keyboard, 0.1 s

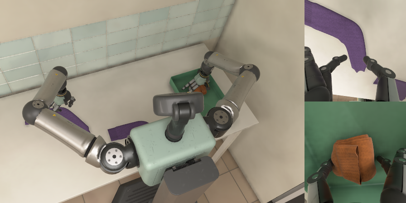R 478 1540 1109, -1 100 0, -92 -1 -40, 106, tips 0 -63 145, 23 100 131, 0 61 146, -23 102 129. L -321 1442 850, 0 100 0, 83 0 56, 40, tips 0 29 145, 23 -103 129, 0 -28 146, -23 -103 129. Base. Camera 2364, 10 84 54, 99 -11 0

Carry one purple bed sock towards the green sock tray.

R> r2 x1 thumb 0 1 0
